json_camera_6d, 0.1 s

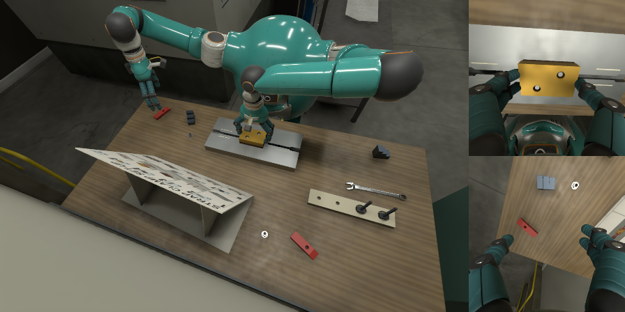R -286 -225 766, 9 53 84, 15 83 -54, 108, tips 0 -63 146, 12 61 147, -12 62 147. L 70 -77 750, 8 54 84, -94 -24 24, 84, tips 0 53 145, 12 -48 146, -12 -48 146. Base. Camera 660, -9 -53 -84
{"right": {"position": [-0.286, -0.225, 0.766], "rotation": [0.984, -0.176, 0.001, 0.149, 0.829, -0.539], "gripper": 0.108, "thumb": [0.000, -0.063, 0.146], "index": [0.012, 0.061, 0.147], "middle": [-0.012, 0.062, 0.147]}, "left": {"position": [0.070, -0.077, 0.750], "rotation": [-0.334, 0.808, -0.485, -0.940, -0.243, 0.241], "gripper": 0.084, "thumb": [0.000, 0.053, 0.145], "index": [0.012, -0.048, 0.146], "middle": [-0.012, -0.048, 0.146]}, "base": [0.000, 0.000, 0.000]}

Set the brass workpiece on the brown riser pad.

{"right": {"position": [-0.287, -0.225, 0.766], "rotation": [0.984, -0.176, 0.001, 0.149, 0.829, -0.540], "gripper": 0.108, "thumb": [0.000, -0.063, 0.146], "index": [0.012, 0.062, 0.147], "middle": [-0.012, 0.062, 0.147]}, "left": {"position": [0.069, -0.078, 0.749], "rotation": [-0.334, 0.808, -0.485, -0.940, -0.243, 0.241], "gripper": 0.065, "thumb": [0.000, 0.047, 0.145], "index": [0.012, -0.040, 0.146], "middle": [-0.012, -0.042, 0.147]}, "base": [0.000, 0.000, 0.000]}
